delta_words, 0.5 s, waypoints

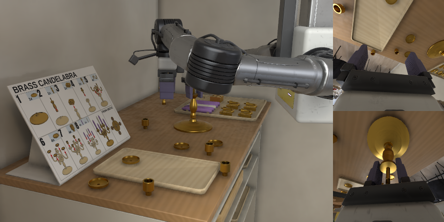R 114 323 1443, 0 100 0, 91 0 42, 35. L 5 229 1072, 0 100 0, 6 0 100, 94. Base. Camera 1321, 0 26 97, 100 -1 0

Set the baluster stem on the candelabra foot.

R left 4 down 3 cw 31 open 15 L left 1 B500500500
